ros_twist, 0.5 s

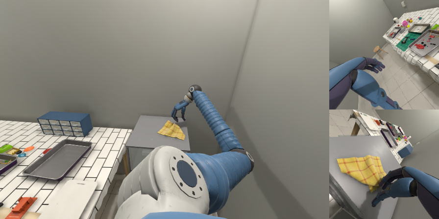R -62 -968 195, -9 -10 -99, 98 15 -10, 38, tips 15 15 144, 23 69 142, 6 67 142, -10 68 137. L 752 -114 439, 0 0 -100, -100 0 0, 116, tips 15 27 139, 23 -111 142, 6 -111 142, -10 -112 137. Camera 13 -98 697, 5 -90 -44, -100 -7 3

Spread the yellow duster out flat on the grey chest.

right_twist: {linear: {x: 0.147, y: 0.098, z: 0.048}, angular: {x: 0.08, y: 0.02, z: 0.15}}
right_gripper: {position: 0.038}
right_thumb: {thumb_x: 0.000, thumb_y: 0.000, thumb_z: 0.000}
right_index: {index_x: 0.000, index_y: 0.000, index_z: 0.000}
right_middle: {middle_x: 0.000, middle_y: 0.000, middle_z: 0.000}
right_ring: {ring_x: 0.000, ring_y: 0.000, ring_z: 0.000}
left_twist: {linear: {x: 0.000, y: 0.000, z: 0.000}, angular: {x: 0.00, y: 0.00, z: 0.00}}
left_gripper: {position: 0.116}
left_thumb: {thumb_x: 0.000, thumb_y: 0.000, thumb_z: 0.000}
left_index: {index_x: 0.000, index_y: 0.000, index_z: 0.000}
left_middle: {middle_x: 0.000, middle_y: 0.000, middle_z: 0.000}
left_ring: {ring_x: 0.000, ring_y: 0.000, ring_z: 0.000}
